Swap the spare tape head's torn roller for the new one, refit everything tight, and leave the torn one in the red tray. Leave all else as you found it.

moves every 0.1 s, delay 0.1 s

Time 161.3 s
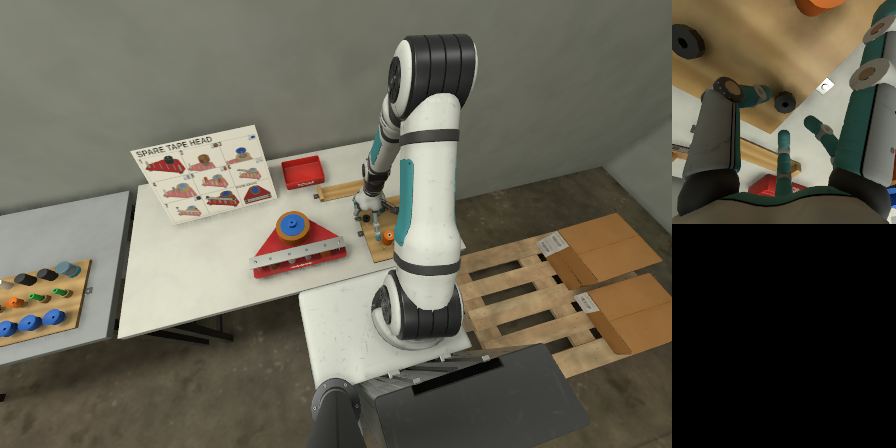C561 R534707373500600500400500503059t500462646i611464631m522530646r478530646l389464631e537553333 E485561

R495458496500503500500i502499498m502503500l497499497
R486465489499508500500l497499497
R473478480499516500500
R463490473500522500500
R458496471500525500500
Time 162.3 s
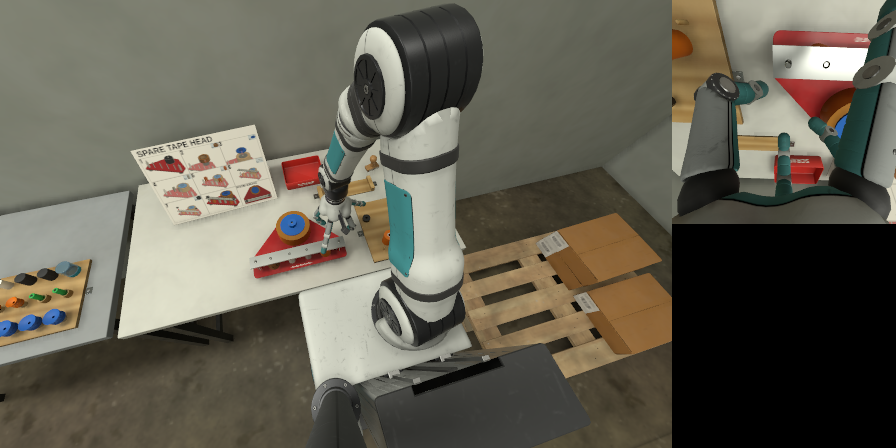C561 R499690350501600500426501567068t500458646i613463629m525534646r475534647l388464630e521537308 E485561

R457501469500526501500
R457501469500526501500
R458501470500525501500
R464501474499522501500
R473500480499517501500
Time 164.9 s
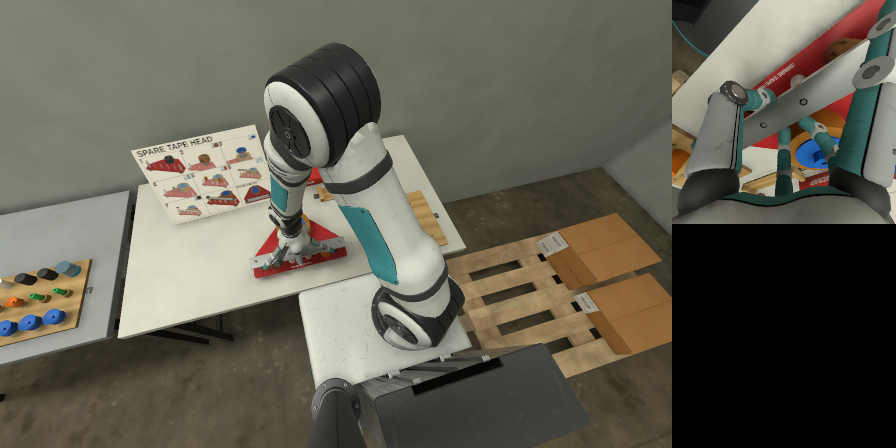C561 R471702331500600499473501596038t500470646i612463630m514521646r486521646l391465633e501545306 E485561

Ri493502506r511482489l506502505
Rt500526486i494502505m491482490r509481490l506502505
Ri494502505m493481490r506480490l506502505
R501498500i494502505m494481490r505480490l505502504
R501497500
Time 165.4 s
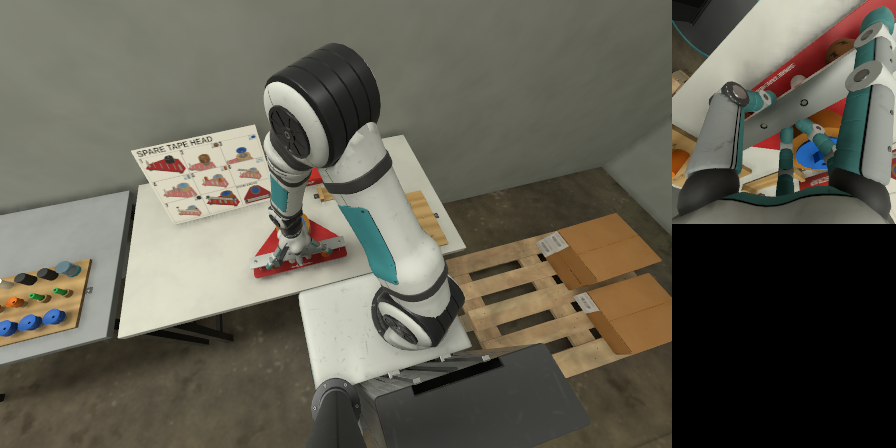C561 R471702331500600499473501596035t500471646i603466638m511521645r489521645l399467639e501545306 E485561

Rt500526486m495480491r505479490
hold
Rm496480491r504479490
hold
R501492499t500526486m497480490r503479490
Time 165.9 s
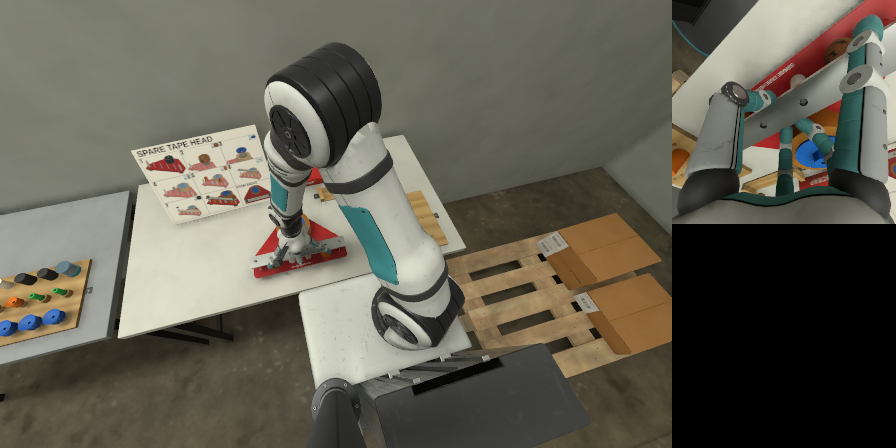C561 R471702332500600500473500596035t500471646i600467640m512521645r489521645l400468640e501545306 E485561

R501480499
R503471502
R506468507m498480490r502479490
R511474519
R519485535t500526485m499480491r501479490
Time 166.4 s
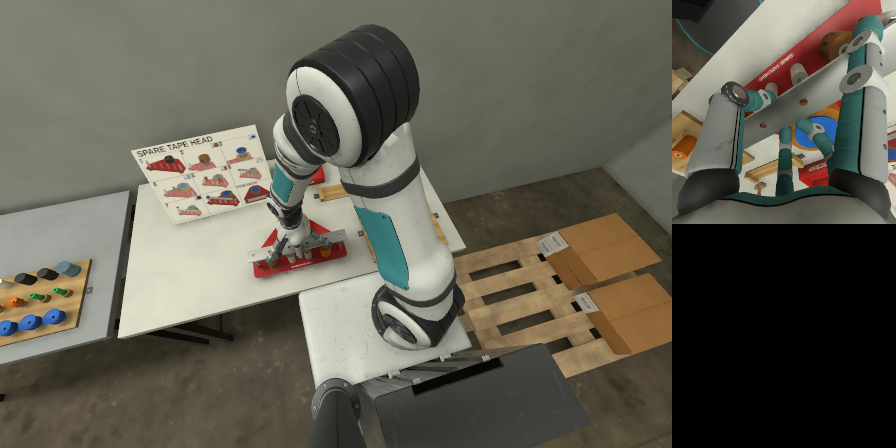C561 R474689336500600500473500596035t500471646i600467640m512520645r488520645l400468640e511538301 E485561

R525494546
R527498549
R527499549t500527485m500480492r500479491
R528500549
R528499549
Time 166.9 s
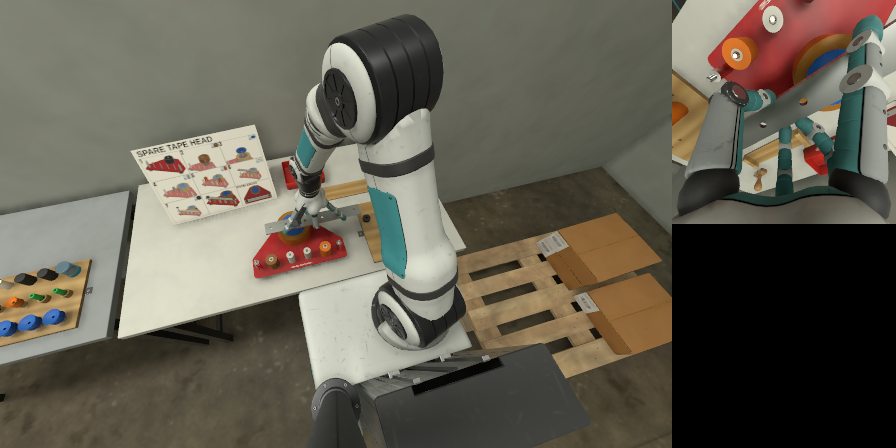C561 R485688359500600499473501596035t500470646i600467640m513520645r488520645l400468640e516540309 E485561

R527499550
R527499550m501480491r499479491
R528499549
R528499549501501500500
R527499549m502480492r498479492
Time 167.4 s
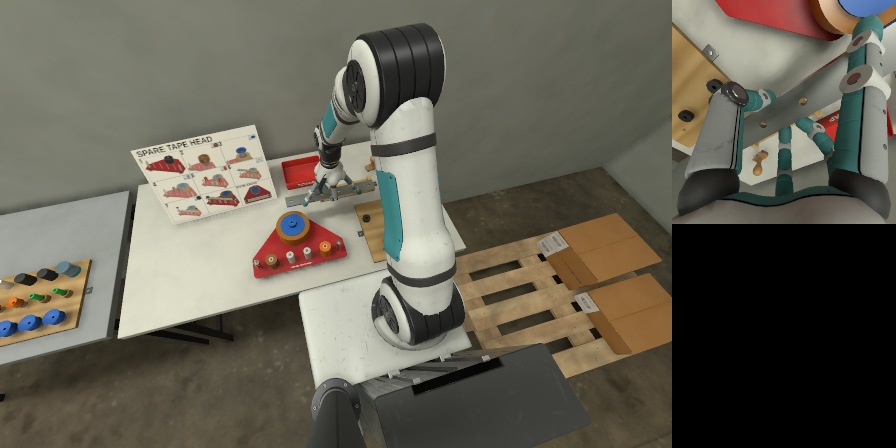C561 R500688386500600499473501596035t500470646i600467640m513520645r487520645l400468640e522547323 E485561

R527499549
R527501549
R523512540t500528484m503480492r497479491
R514527524
R507535511
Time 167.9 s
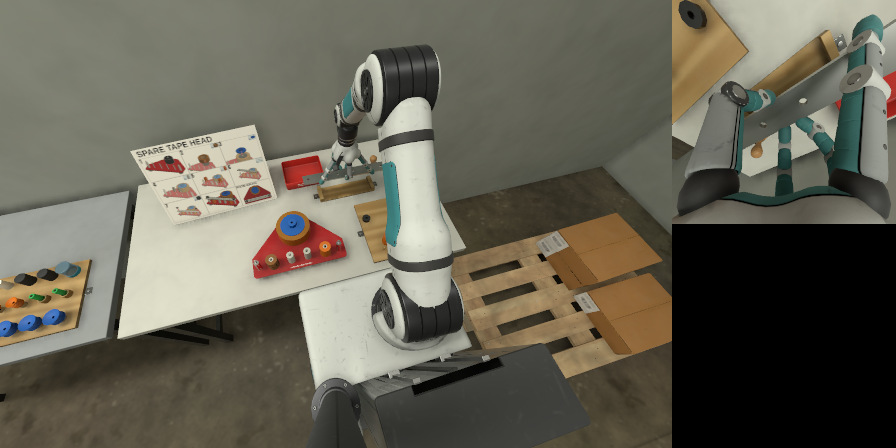C561 R512692411500600499474501597035t500470646i600467640m513520645r487520645l400468640e527559336 E485561

R502534503
R501523499m504480492r496479491
R500510498
hold
Rm505480493r495479492
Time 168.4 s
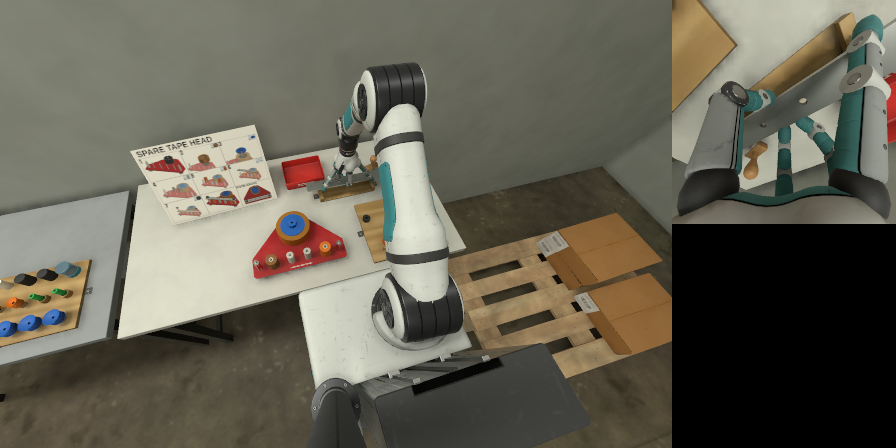C561 R513705413500600499474500597035t500470646i600467640m513520645r487520645l400468640e527568343 E485561

R501498499
hold
hold
R500507499
R500516500
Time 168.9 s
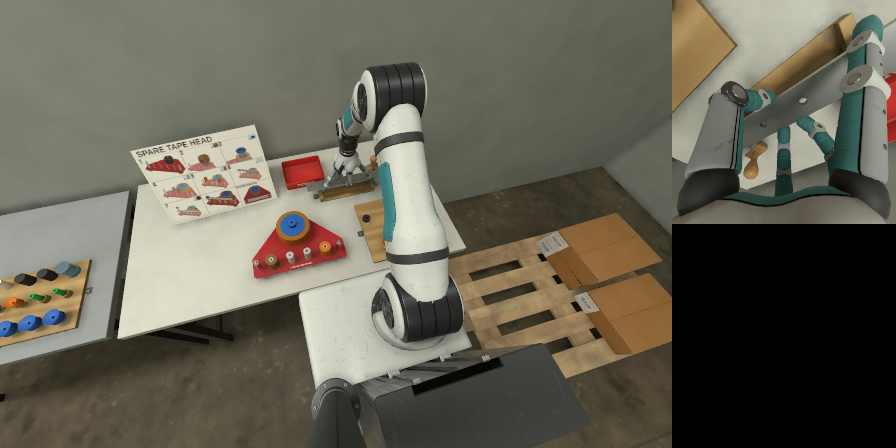C561 R513706413500600500474500597036t500470646i600467640m515520646r486520646l400468640e527569344 E485561

R500520500500501500500
R500518500
R500513499
R501508499
R501504499
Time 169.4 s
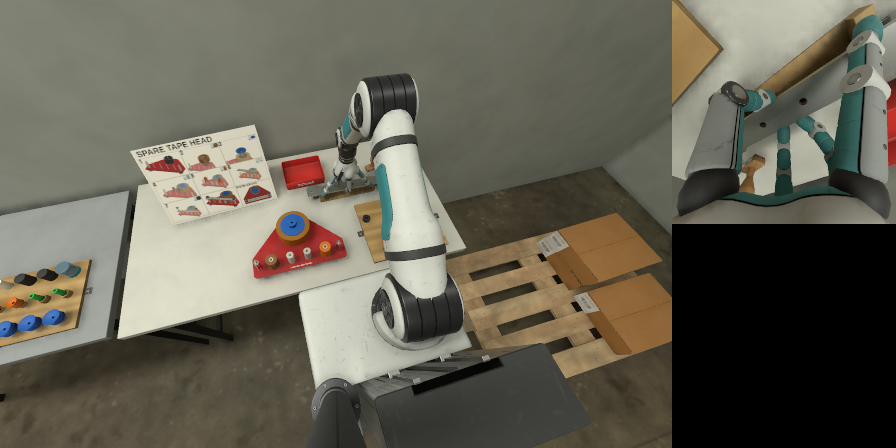C561 R513715413500600500475500597036t500470646i600467640m515520646r485520646l400468640e526575347 E485561

R501502499m505480492r495478492
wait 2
R501501499t500515493m500490496r499489496
R501502499t500501500m499500500r501500500
Rt500499500
Rm500501500r500501500
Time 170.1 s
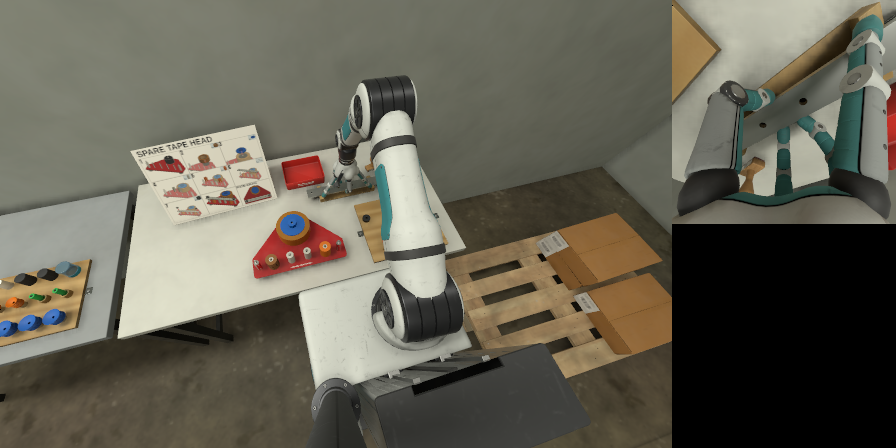C561 R513716413500600500475500597039t500469647i600467640m515521646r485521646l400468640e526576348 E485561

R501501499t500500499m501500500
Rt500500499m502501499r499501499
R501499499t500496500i501500499m504504500r496504500l499500499
Rt500491500i506499496m508510500r492510500l498500499
Rt500492500r492509500l491497493
Rt500497500i510497492m504506500r496506500l482495485
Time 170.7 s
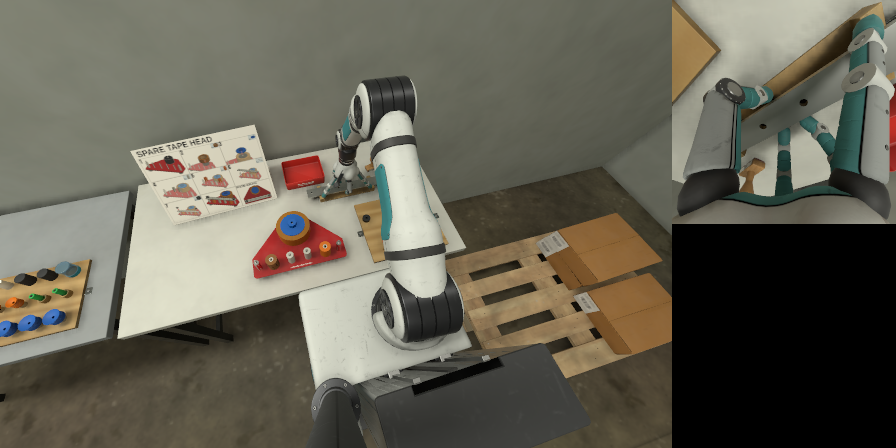C561 R513716413500600500475500597049t500464646i601467639m519525646r482525646l401468641e526576348 E485561

R501497500r498503500l487496489
R501486499t500497500i506498495m502504500r498504500
R501473499t500495500i504499496m503505500r497505500l498499498
R501463499t500496500
R500459498
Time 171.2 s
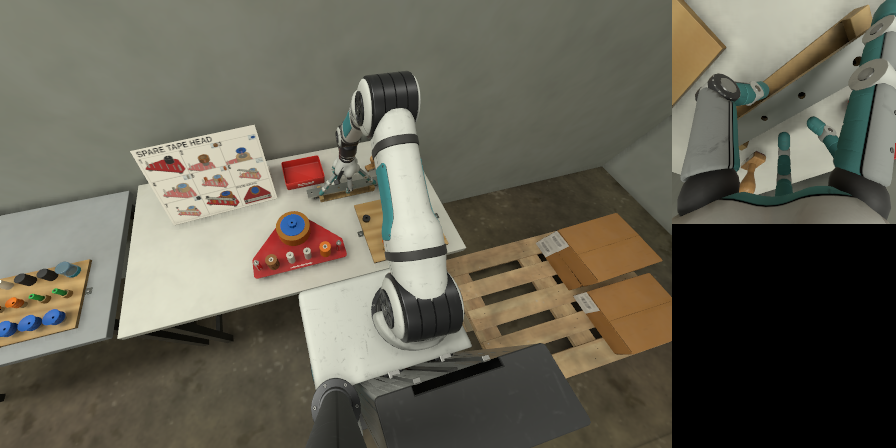C561 R513711413500600500475500597067t500458646i611464631m524533646r476533646l387464629e527572346 E485561

R497457495i504498496
R493460489i504498496
R484471477
R476484465i501500499
R471493459
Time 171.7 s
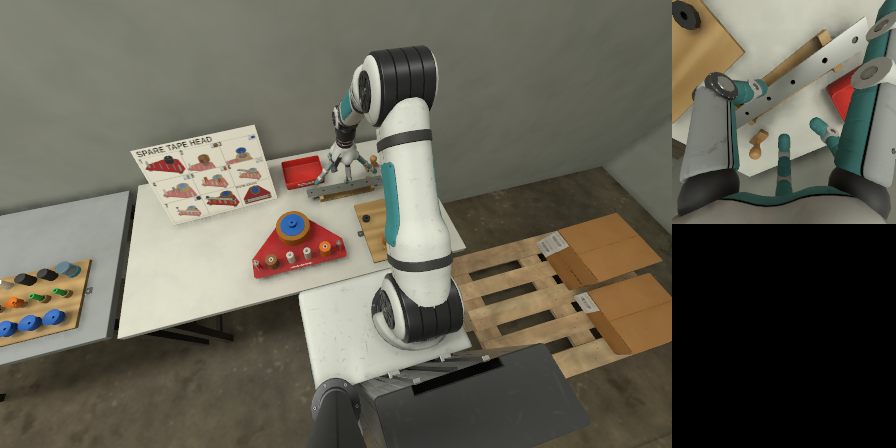C561 R507690406500600500475500597072t500456646i613463629m526536646r475536646l387463629e525555333 E485561

R470497457
R470499456499499500500
R470500456i502499498
R469500457
R470499457
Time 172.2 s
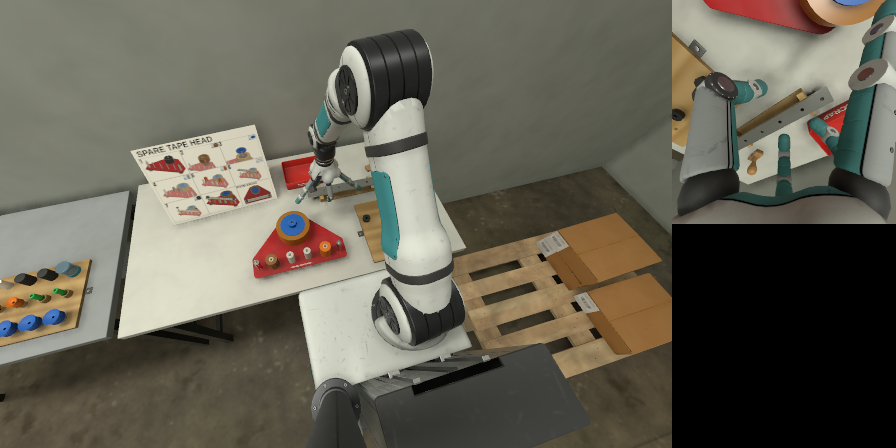C561 R491689382500600500474500597072t500456646i611464631m526536646r475536646l387463629e517548322 E485561

R470499457i501500499
R470499457
R470499456
R470499456
R470499457i502499498
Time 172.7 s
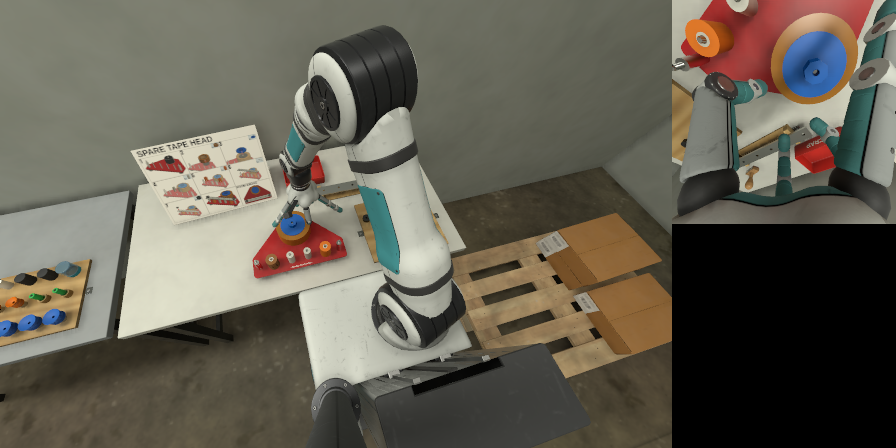C561 R476689361501600500474500597072t500456646i612464631m526536646r475536646l387463629e511544313 E485561

R470499457
R470499457
R470499457i501500499
R471499457
R472500459
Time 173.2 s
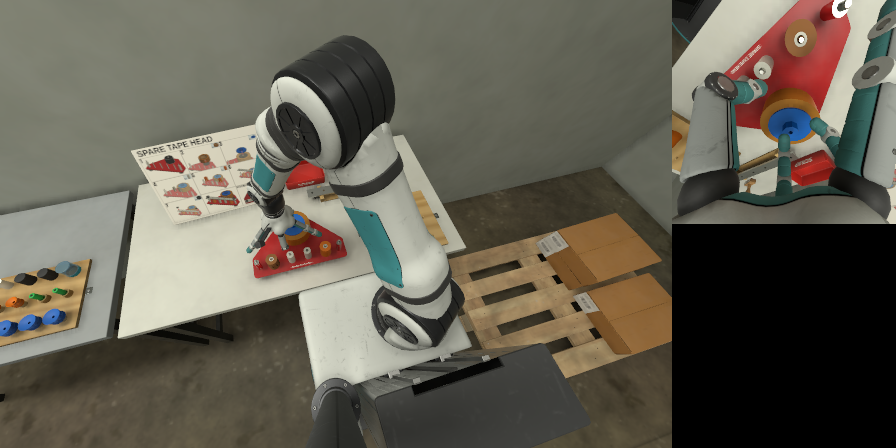C561 R459689338501600500474500597072t500456646i613463629m526536646r475536646l387463629e503542302 E485561

R479506470
R488511482
R496508493
hold
R502499500500499500500
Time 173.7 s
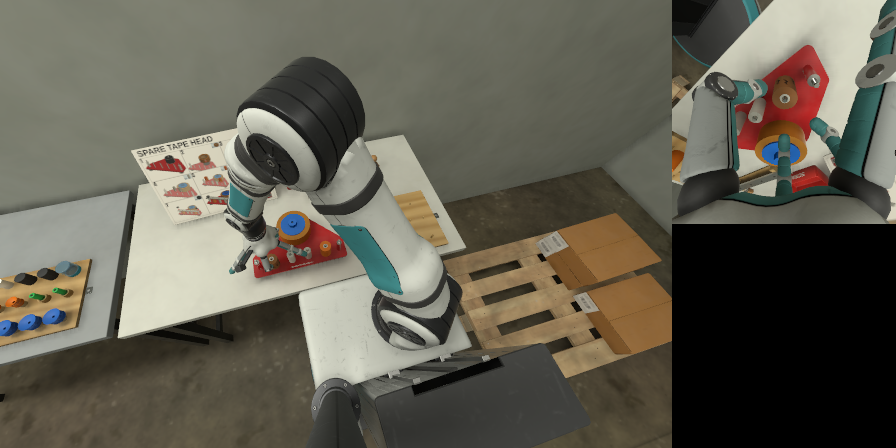C561 R449692324501600500474501597072t500456646i613464629m526536646r475536646l387463629e497544297 E485561

hold
hold
R501508499t500501500m500499500r500499500
R501516499t500505500m498497500r502496500
R501522499
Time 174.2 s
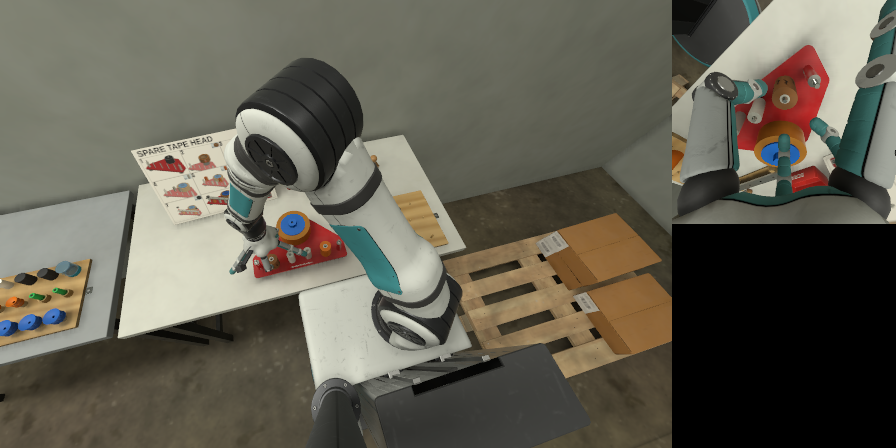C561 R449694324501600500473501596072t500456646i613464629m526536646r475536646l387463629e495545298 E485561

R501523500t500504500m498497500r503496500
R501520500t500504500m498497500r503497500
R501515500t500504500m498497500r503497500
R501510499t500504500m498497500r502497500
R501505499t500504500m498497500r502496500
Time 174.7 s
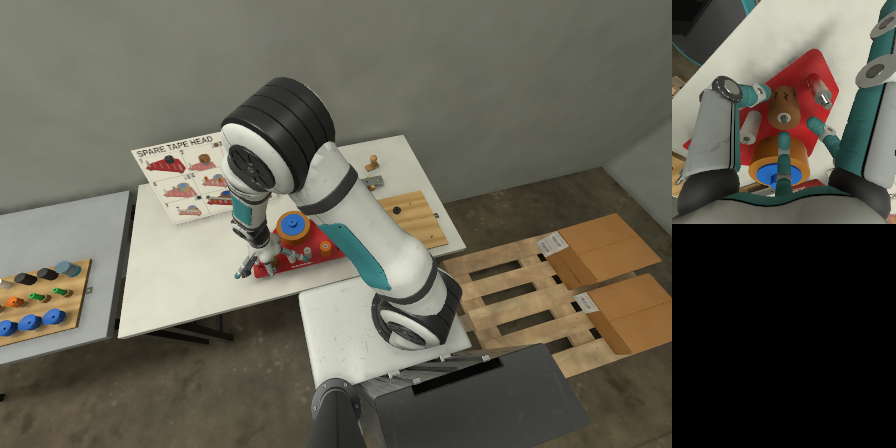C561 R449705324501600499473501596059t500463646i613464629m523531646r478531646l387463629e489552301 E485561

Rt500504500m498497500r502496500
R502500499t500504500m498497500r502497500
Rt500504500m498497500r503497500
Rt500504500m498497500r503497500
Rt500504500m498497500r503497500
